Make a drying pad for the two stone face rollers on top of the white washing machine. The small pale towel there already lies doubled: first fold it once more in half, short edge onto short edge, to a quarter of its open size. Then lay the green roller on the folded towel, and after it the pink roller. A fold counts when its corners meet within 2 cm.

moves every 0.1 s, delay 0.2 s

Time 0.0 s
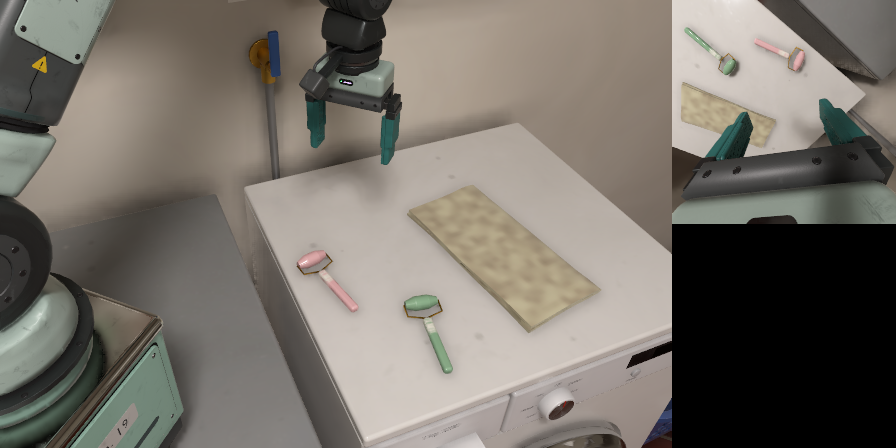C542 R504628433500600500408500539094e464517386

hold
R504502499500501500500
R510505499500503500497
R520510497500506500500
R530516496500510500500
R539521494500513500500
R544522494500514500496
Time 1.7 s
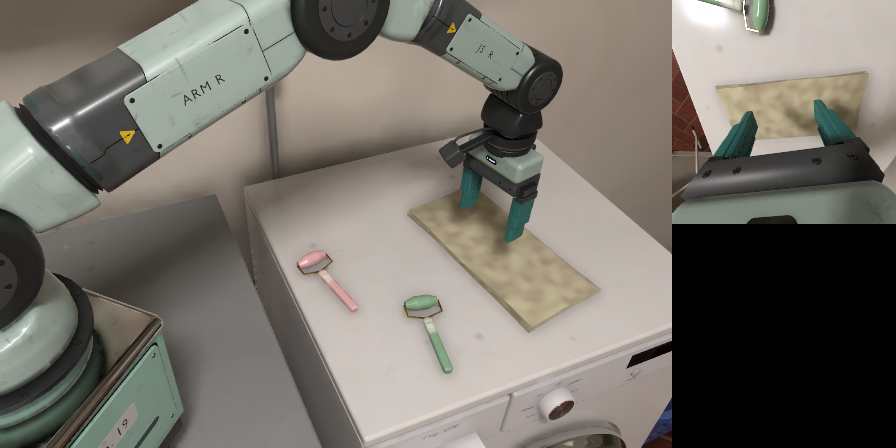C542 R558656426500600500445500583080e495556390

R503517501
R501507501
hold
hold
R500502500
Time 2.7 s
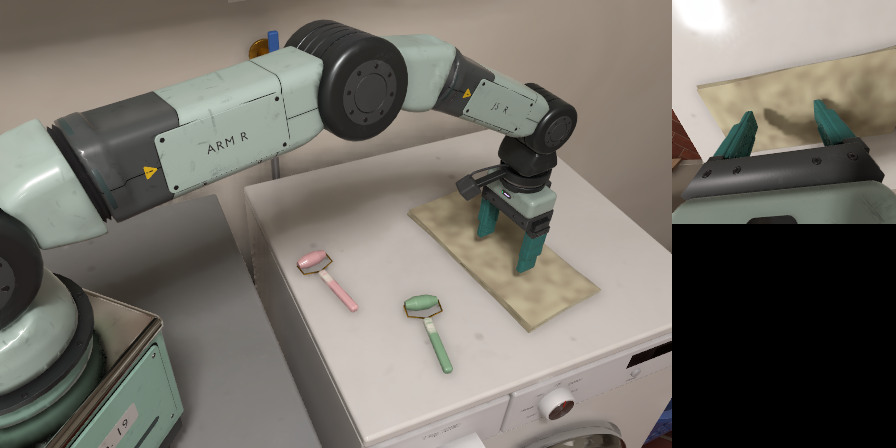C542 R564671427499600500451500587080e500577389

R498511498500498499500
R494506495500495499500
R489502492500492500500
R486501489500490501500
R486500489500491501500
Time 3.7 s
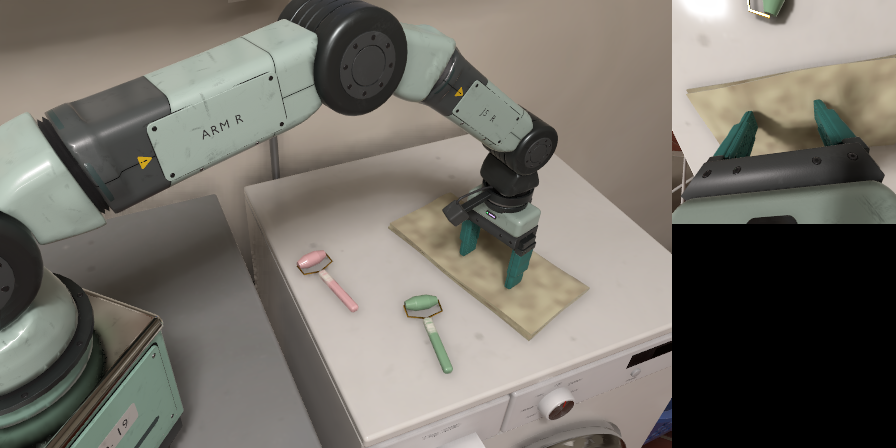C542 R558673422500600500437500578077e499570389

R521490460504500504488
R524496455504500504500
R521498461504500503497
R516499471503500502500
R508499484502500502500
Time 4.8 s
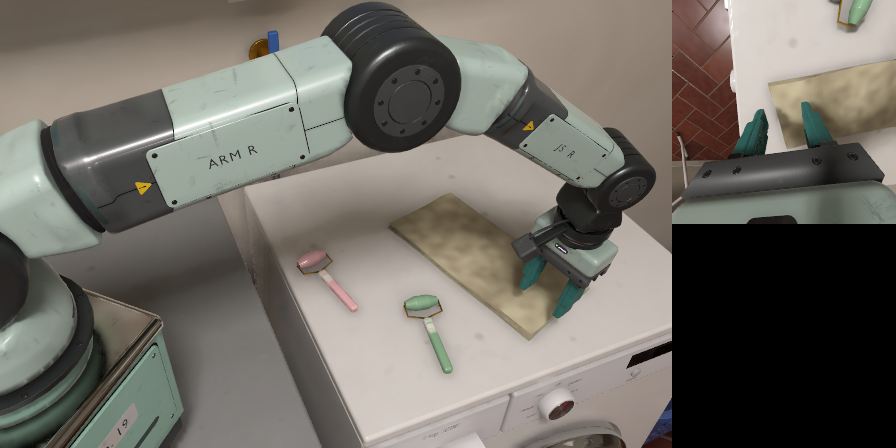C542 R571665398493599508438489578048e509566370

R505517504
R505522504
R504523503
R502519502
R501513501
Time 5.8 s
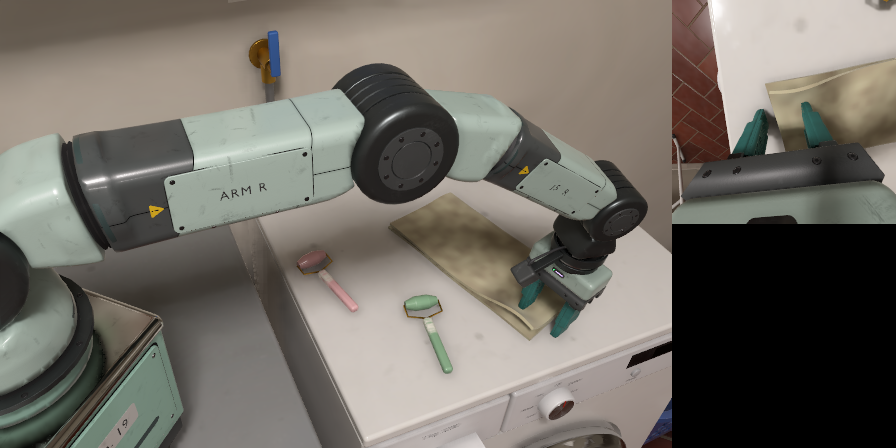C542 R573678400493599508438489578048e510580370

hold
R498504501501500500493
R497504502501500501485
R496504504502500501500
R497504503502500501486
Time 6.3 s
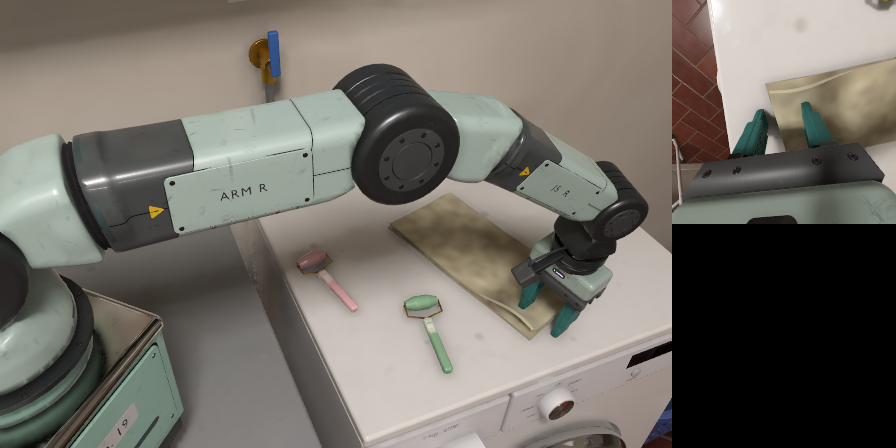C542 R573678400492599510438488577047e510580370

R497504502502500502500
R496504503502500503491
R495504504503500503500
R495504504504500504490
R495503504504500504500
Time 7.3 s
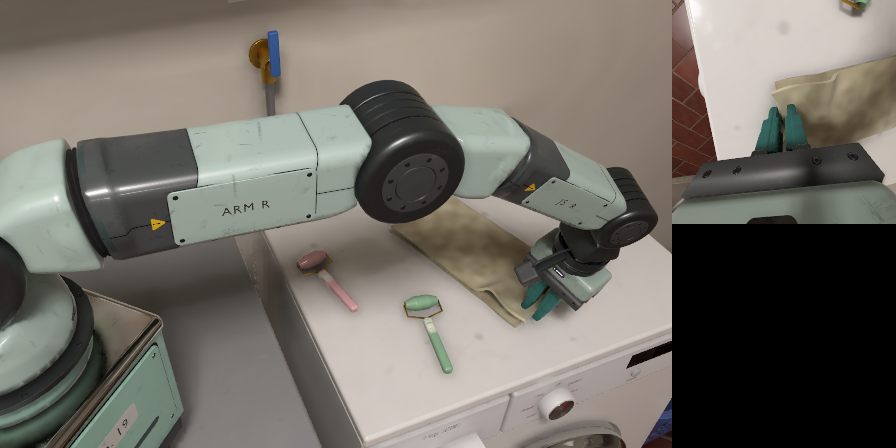C542 R571677403485597519439476575010e512583367

R496506501499500501495
R496505501
R496503501
R496499501
R496495501
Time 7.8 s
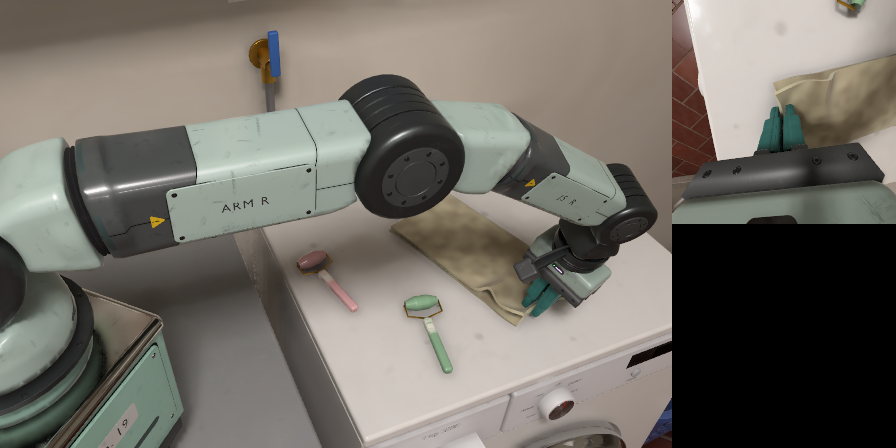C542 R571676404485597519439476576007e511582367

R497491501499500500500
R497485502499500499500
R497480503498500499500
R498482502498500499500
R498487502499500499500
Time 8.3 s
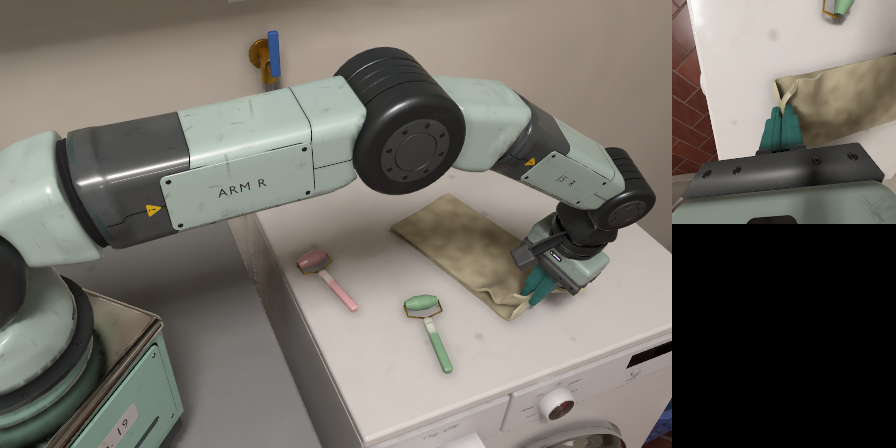C542 R569670405486597518439477576005e511576368

R499492501
hold
hold
hold
R498491507499500499500
R495481515497499498500
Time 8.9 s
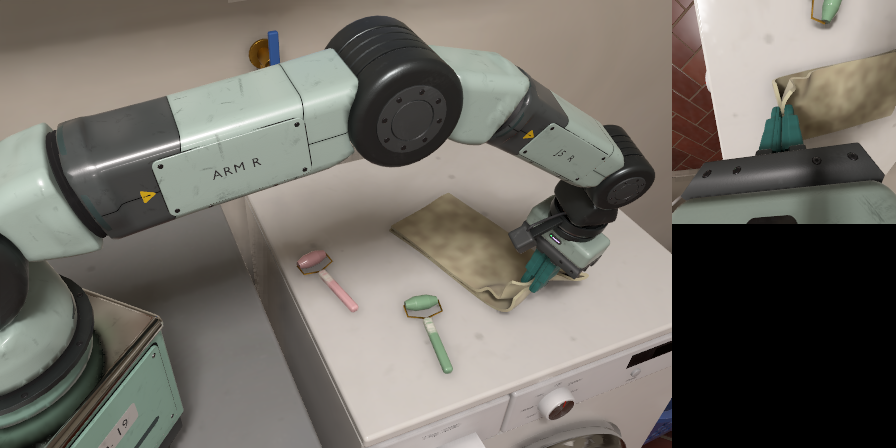C542 R569665405487598516439479576005e510569369

R492473522496499497500
R488471526495499496500
R484472527492500494500
R481476527490500492500
R478481529489500491500
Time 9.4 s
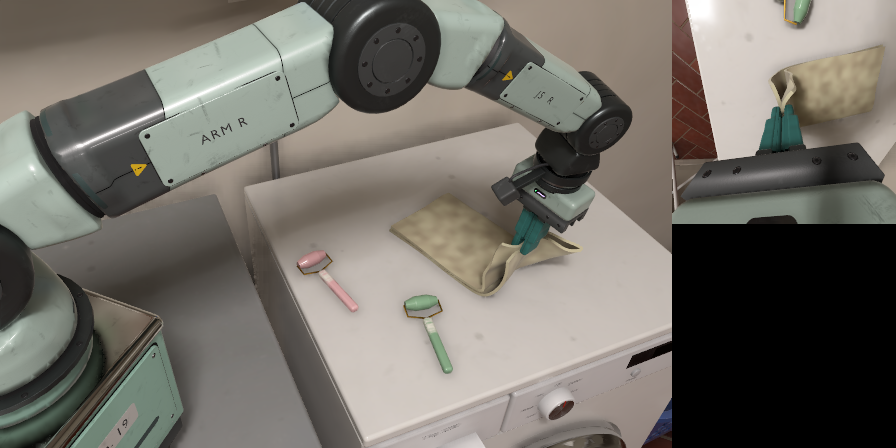C542 R565654415492599510437488577005e505560376

R477488529488500491500
R475494532488500491500
R476501531488501491500
R476507531488501490500
R476513531488501490500
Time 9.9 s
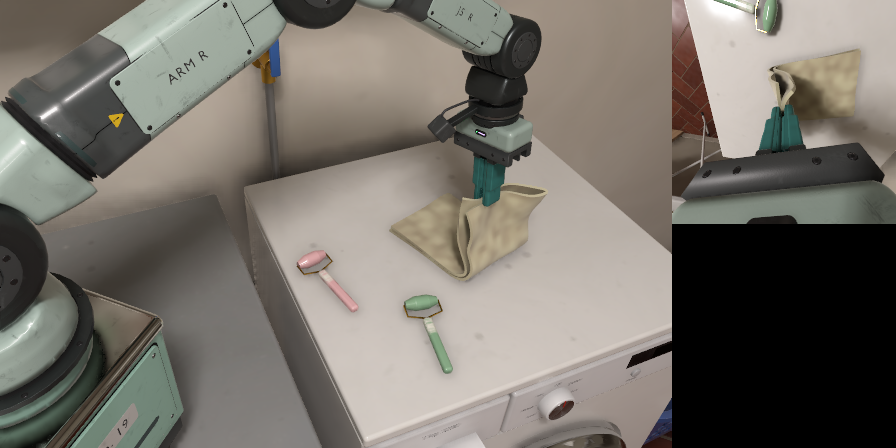C542 R552647431508599489437513577005e489551394

R478517529488501490500
R480522527488501490500
R481527525488501490500
R484529521488501491500
R487527517490500491500
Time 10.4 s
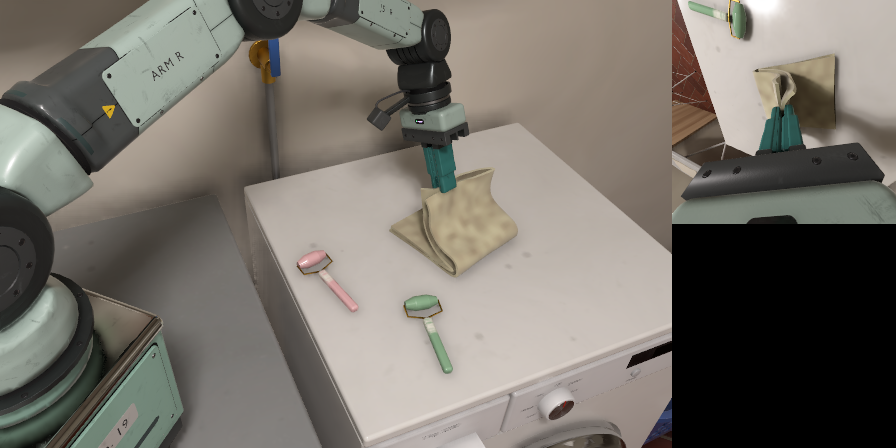C542 R541655446525591468444541572005e474564412

R491522512493499492500
R494518509496498492500
R496515506497497492500
R496513505498497493500
R497511504498497494500
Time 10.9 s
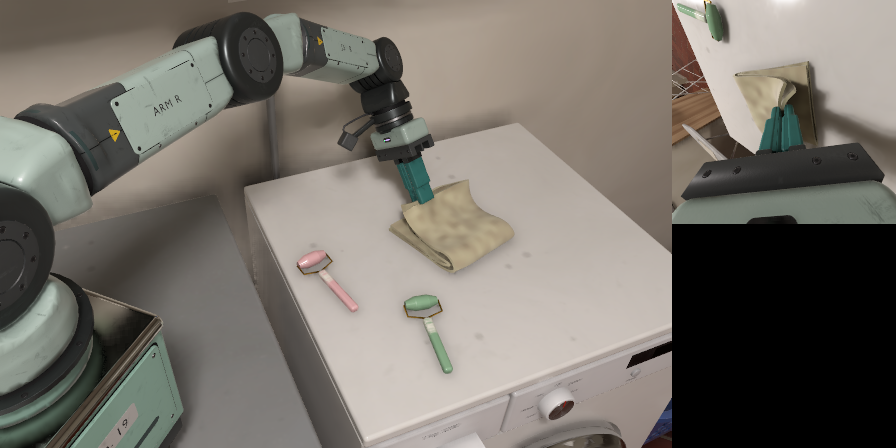C542 R535667453539581457451558565005e467588419

R498507502499498496500
hold
hold
hold
hold
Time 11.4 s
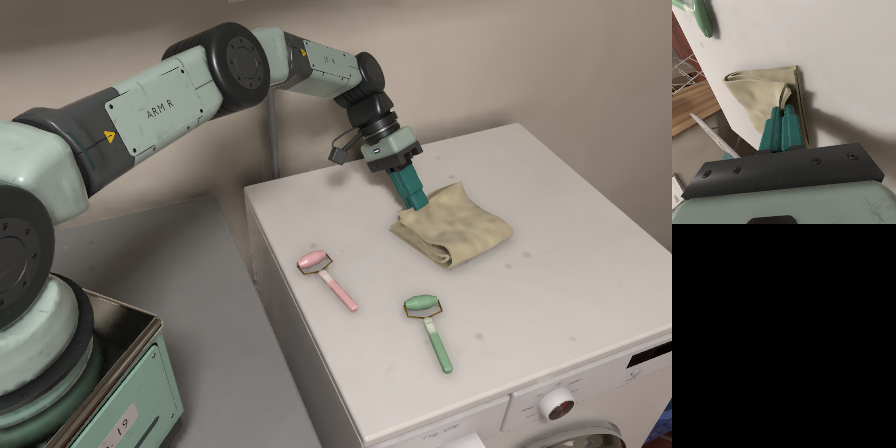C542 R534671455546577456453563562005e463592420

R503494496501502504500
R506487492502503508500
R511478487505504511500
R512473484507503513500
R515470481510501512500
R516471478511500510500
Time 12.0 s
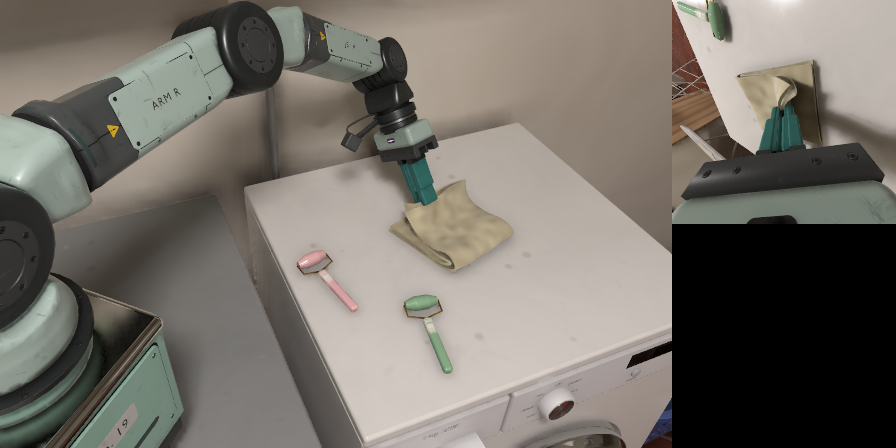C542 R537664451535584459449554567005e468584418

R518473476512499510500
R520476473512499510500
R521482471512499510500
R521486471512499509500
R519490475510499508500
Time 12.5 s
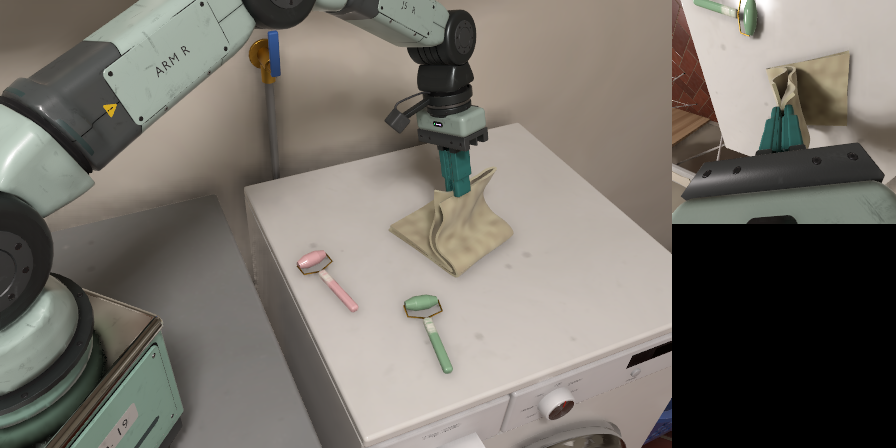C542 R547650438517596478440528575005e478559407

R514493482507499506500
R507498491
R502499497
R500500500
hold
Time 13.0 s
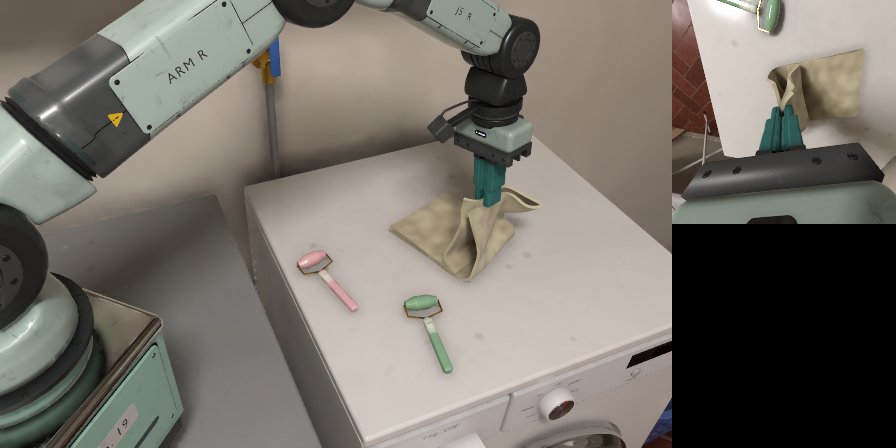C542 R554647429508599490437512577005e489551394

R500500500501500500500
hold
R500500500
hold
hold
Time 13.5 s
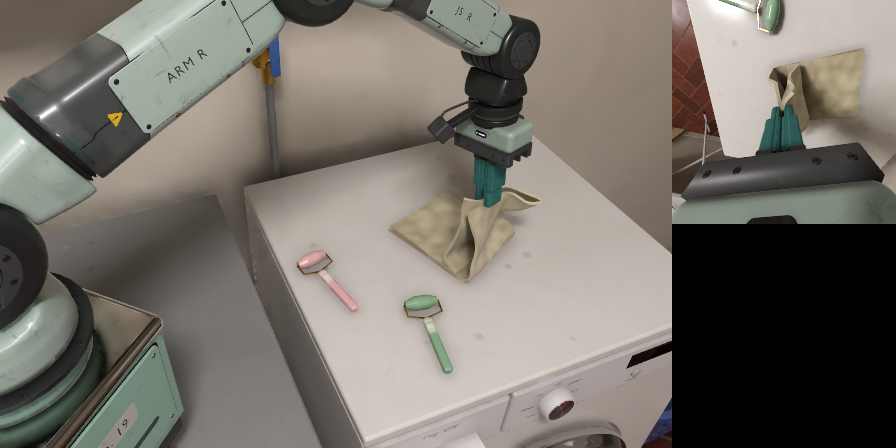C542 R554647428508599491437512577005e489551394

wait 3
R493502508497500498500
R485504518494499495500
R478507526491499493500
R475509527490499492500
R474515528489500491500
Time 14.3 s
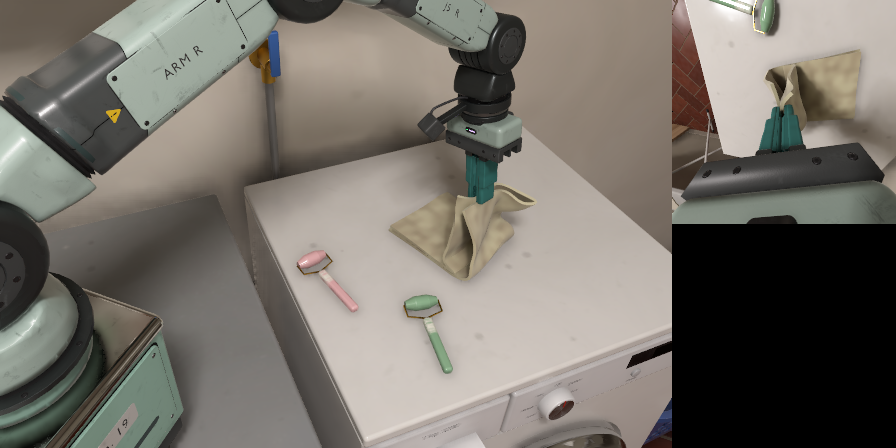C542 R551647432511598487437517576005e485552398

R477519527488500490500
R479525524488499490500
R481528521489499490500
R486526516490500491500
R490524512491499492500
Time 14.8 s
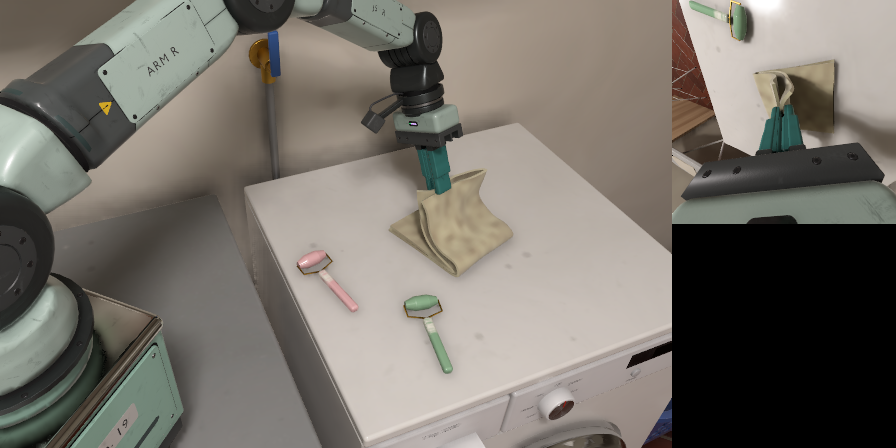C542 R538656446527591468441542569005e471565414

R494520508493499494500
R495517505495499495500
R497514503496499495500
R498513502496499495500
R499508501
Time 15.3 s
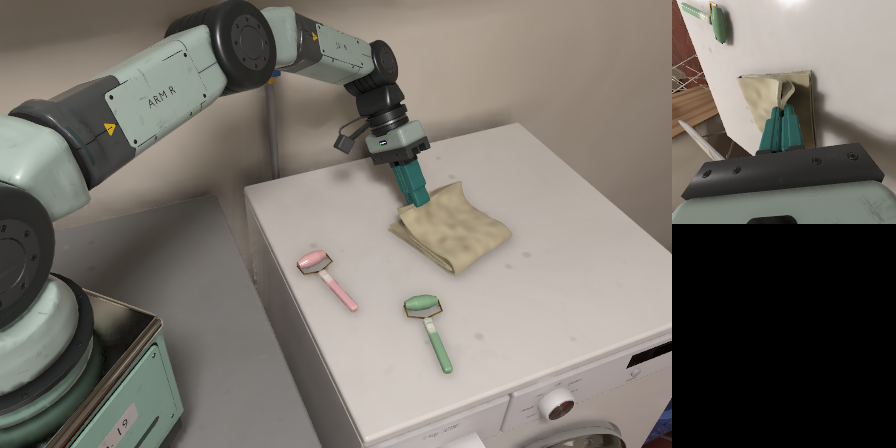C542 R533668452538581456447559562005e465585420

hold
hold
hold
R500500500500500500517
hold
hold
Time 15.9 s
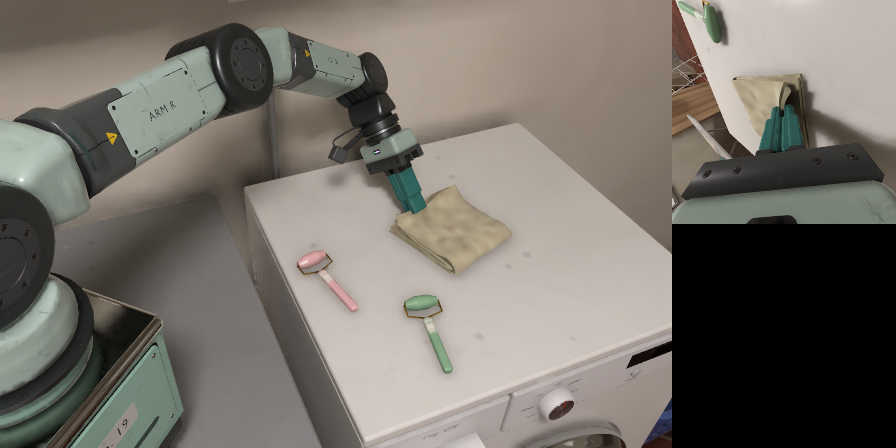C542 R533671452542578453449563559005e464592420

hold
hold
hold
R497497504
R492491510502500501500
R488485515504500503504
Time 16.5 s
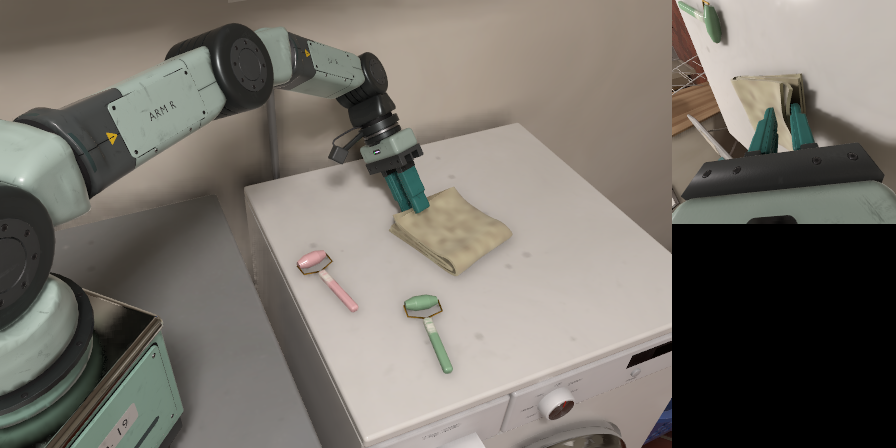C542 R533671453542578453449563559022e464592420

R488481515506500505500
R492479510510500509500
R498476502515501515500
R509478490515497517505
R522487477510488514500
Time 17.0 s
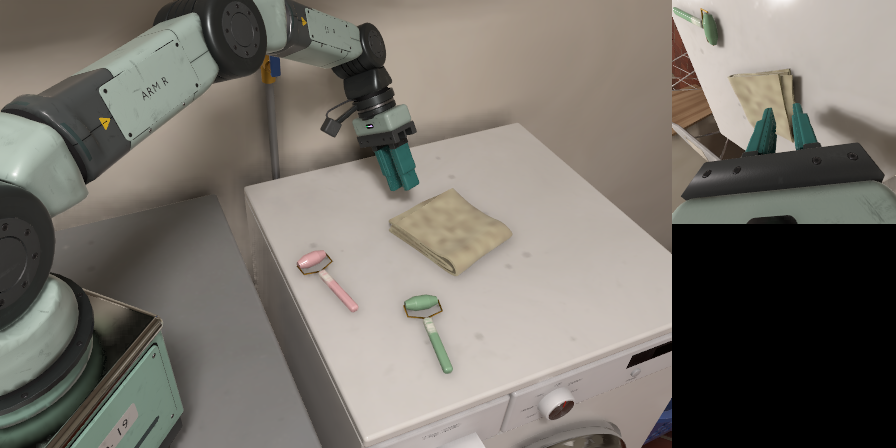C542 R528662459534587464443550566026e463581421

R530497467505482510506
R535501462503480508500
R533502461503480507505
R530501457502479507500
R521501454502478507503
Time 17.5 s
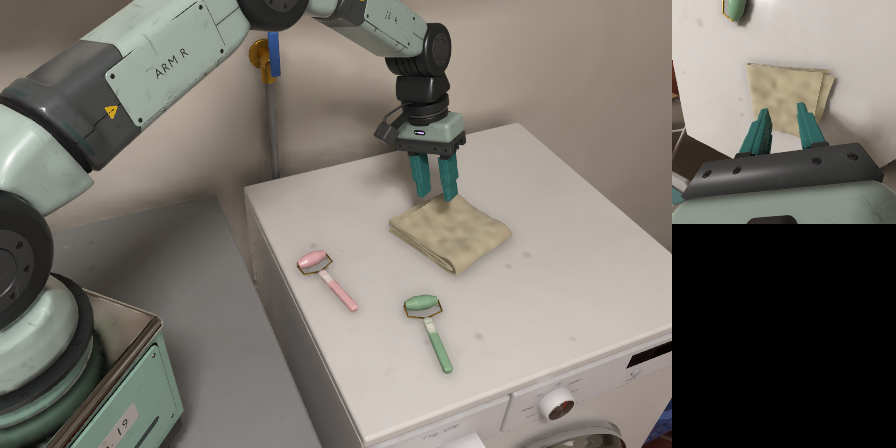C542 R541658444520596482419526553042e477560409

R510502453503478507500
R500502449503477507500
R489501452502478507500
R481501451502478507500
R475501454502480507500
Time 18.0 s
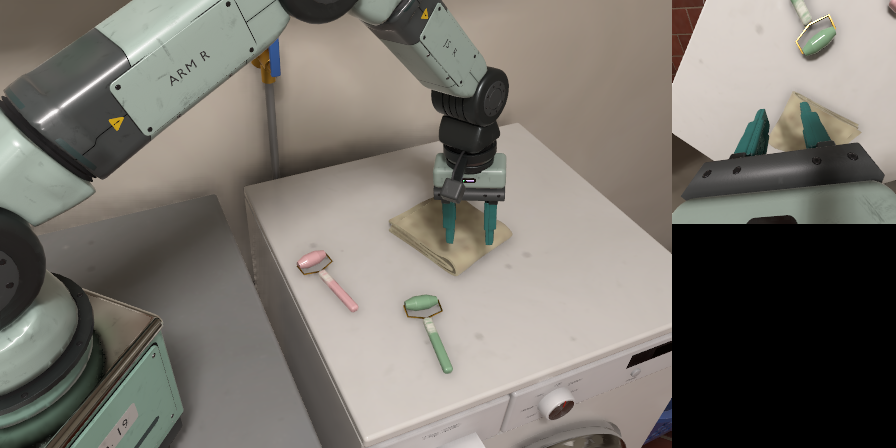C542 R547659419512599494402513517045e491547390

R473503455502481507500
R474505458502482507500
R480510467501486505500
R490517485
R497517495
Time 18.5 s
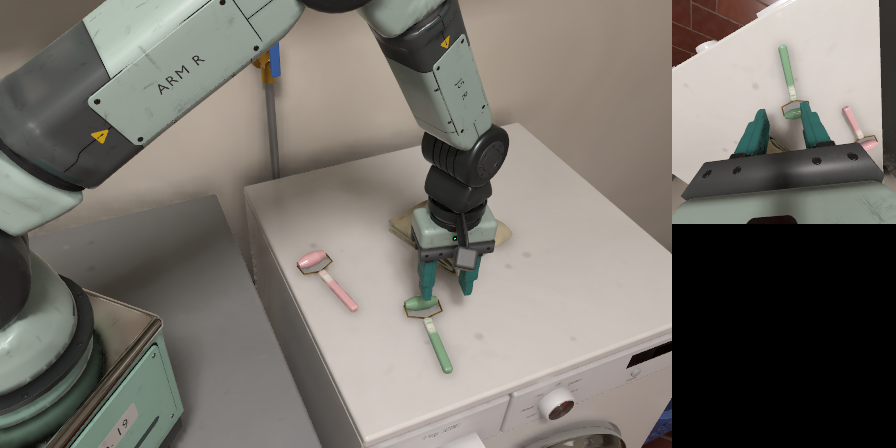C542 R535661395501600500402501482045e496536369

R500509499
R500502500500500500500
hold
R500500500
R500505500500501500497
R499514500500503500500
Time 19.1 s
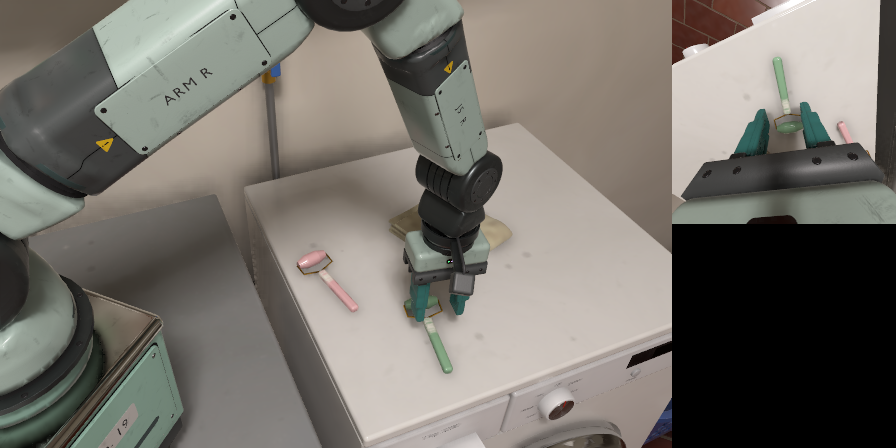C542 R533666393500600500402500479045e498538367

R499521500500504500500
R500523501500503500500
R500521500500502500496
R500516500
R500510500
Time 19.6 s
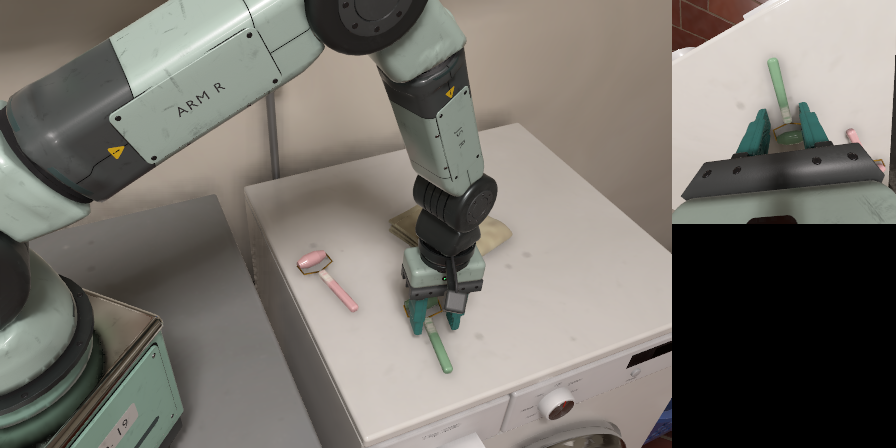C542 R533675393500600500401500483038e501544370

hold
hold
R500499500500500500474
hold
hold
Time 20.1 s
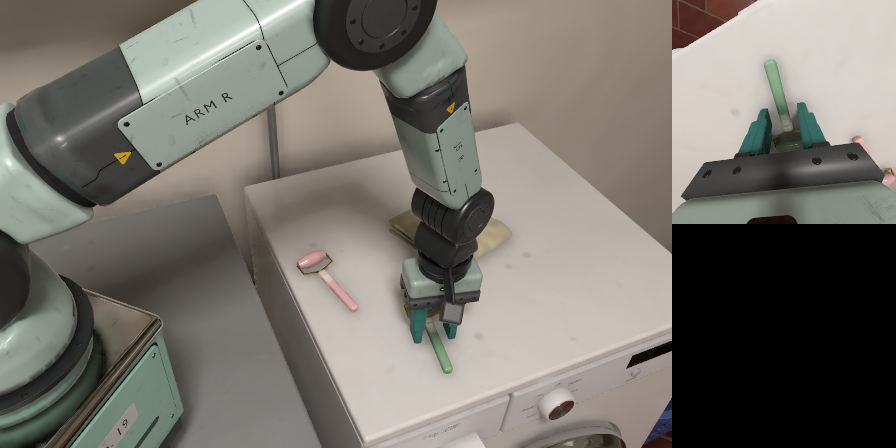C542 R533679393500600500401500484031e502548371

hold
R500500500500500500493
R500500500500500500493
R500500500500500500493
hold
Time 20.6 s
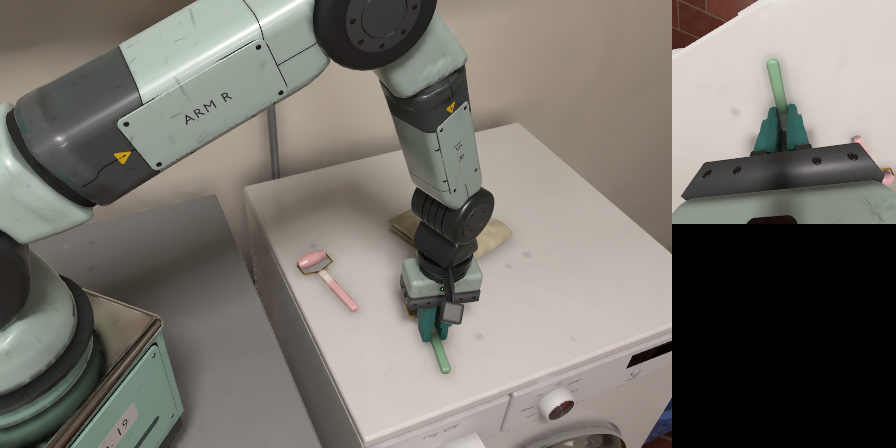C542 R533678393500600500401500484013e502547371

hold
R501488501
R501475504
R502467515500505500500
R503466526500510500500
R505474534500516500500
R505487536500520500500
R505496541500522500500
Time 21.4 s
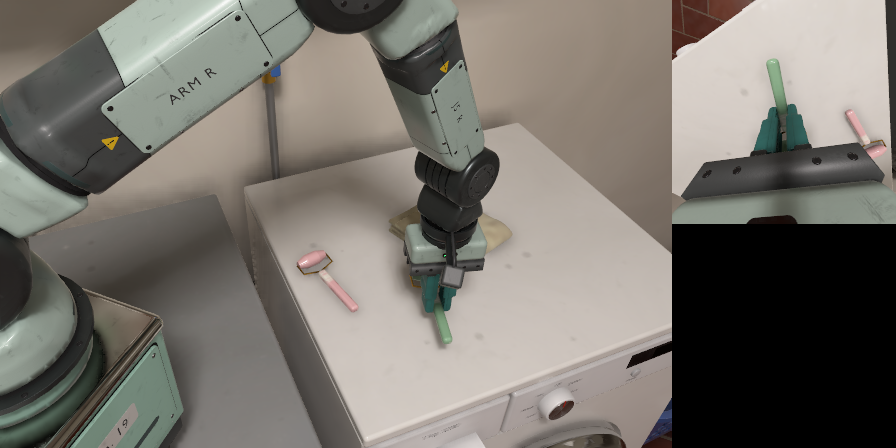C542 R534666399500600500400500491013e497539372

R506499544500523500500
R507500546501525500500
R507500546501525500500
R506500546500524500500
R506500547500525500500
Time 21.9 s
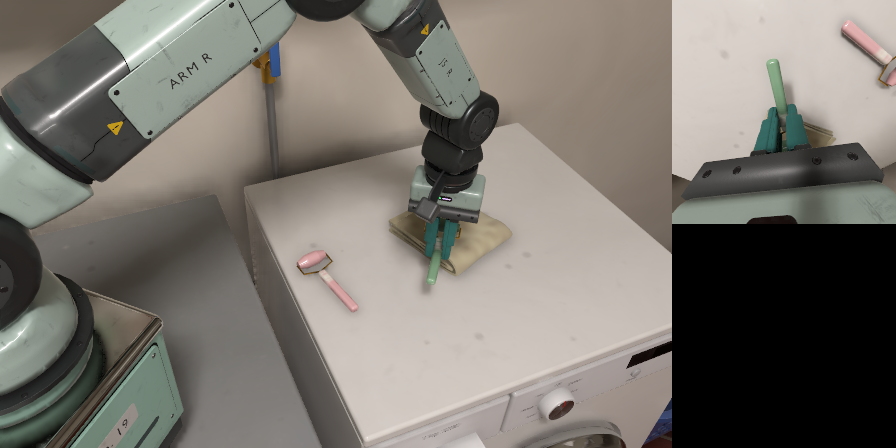C542 R537663421500600500405500531013e492545386

R506500546500525499500
R506501544500523499500
R505508536500517500500
R504516527501511500500
R503519517501506499500
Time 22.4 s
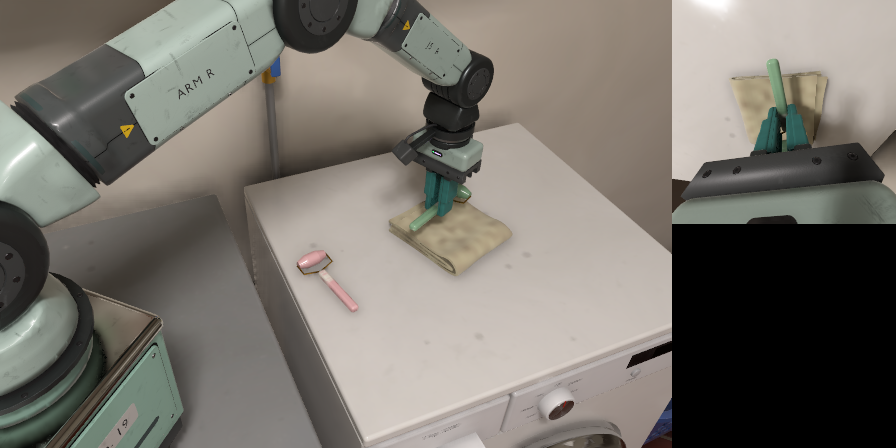C542 R540663445500600499429500570013e488561400

R502517510
R501515504
R501513501500500500515
hold
hold
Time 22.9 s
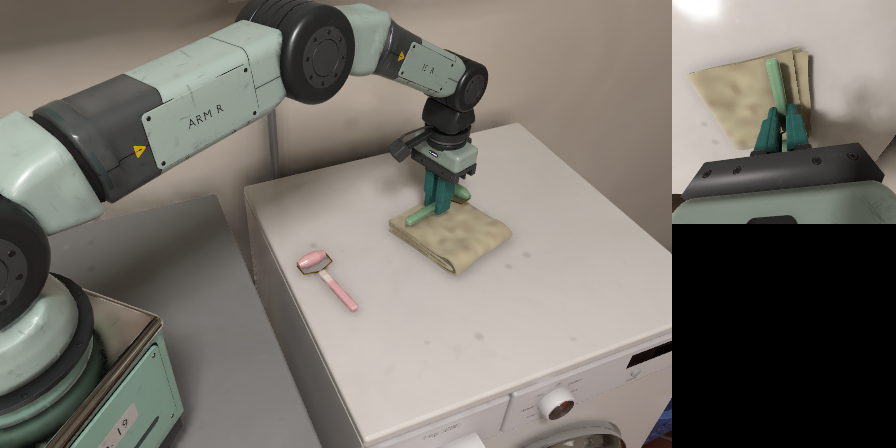C542 R541671454500600500436500577013e487576404

hold
hold
hold
hold
R500489500
R499478500
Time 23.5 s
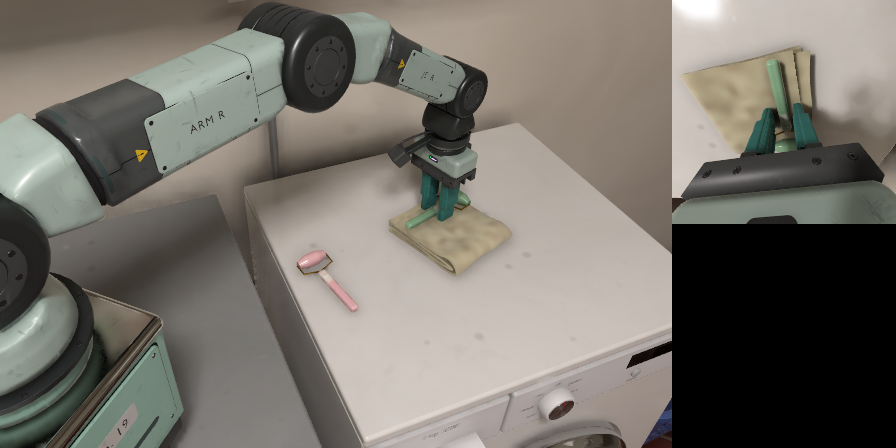C542 R541673454500600500437500577028e488578404

R498468498
R496465492500498500506
R491476481500486500500
R484491469500474501512
R479499462499468501500
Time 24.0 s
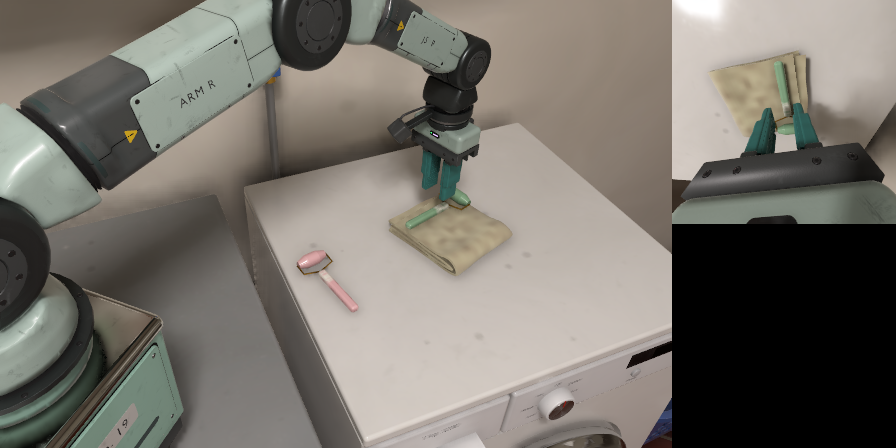C542 R540659452501600500434500575030e486566403

R477500460500467500505
R472501461500466500500
R469501464499466500500
R465501470499466500500
R462501476500467501500
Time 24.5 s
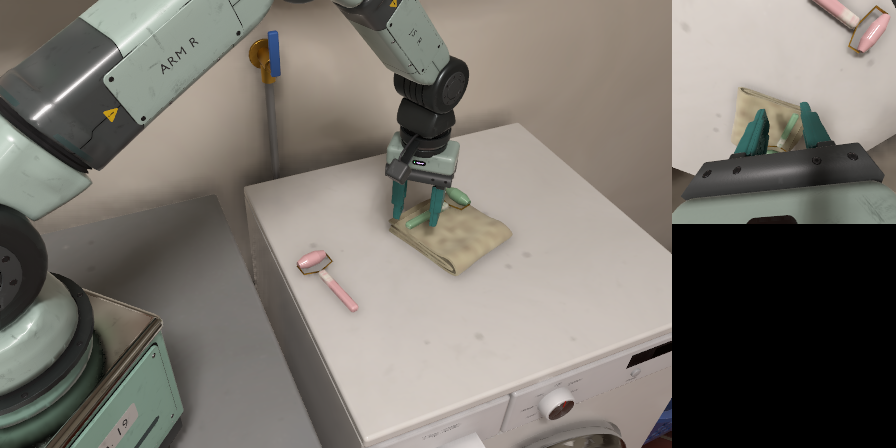C542 R528659432500600500403500525045e486544393

R457501480500466501500
R455502484499467500500
R456503487499469500500
R461505489500471500500
R475513493500482501500
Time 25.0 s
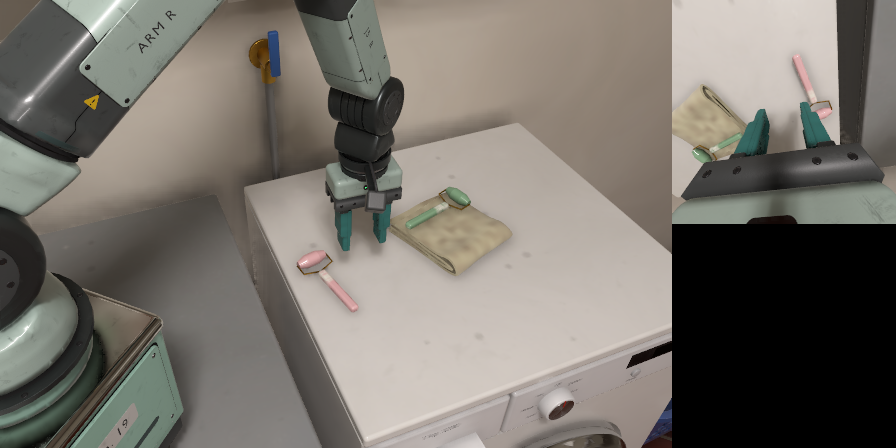C542 R506660420501600500407501464045e482532386

R488520497
R497515499
hold
hold
R500500500
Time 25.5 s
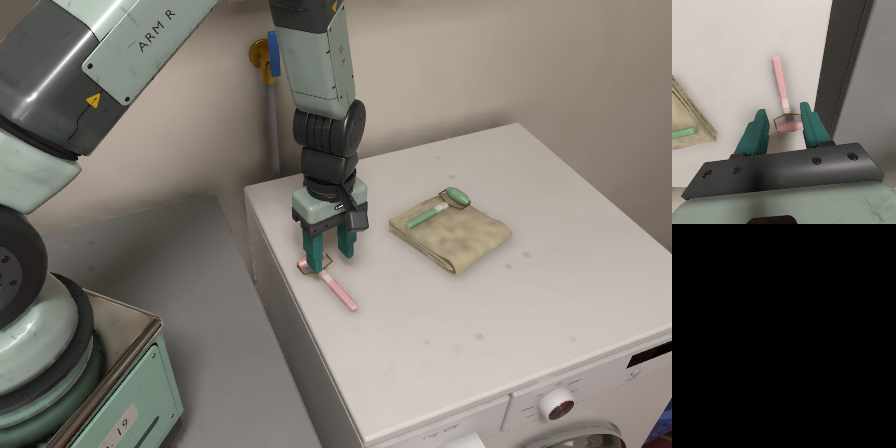C542 R497666418500600500417500444045e481533389

R500502500500500500497
R500510500500502500500
R500518500500503500500
R499522500500503499500
R500522500500502499496
R500519500
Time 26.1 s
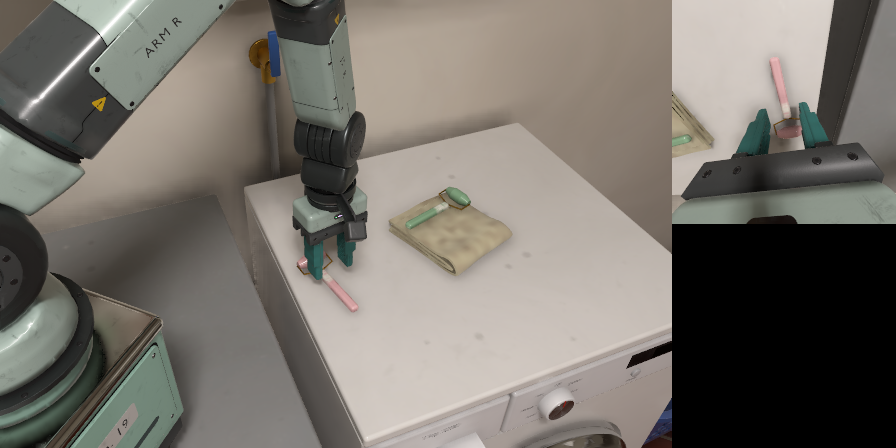C542 R497671418500600500415500447042e482536391

R500514500
R500507500
hold
hold
R500500500500500500474
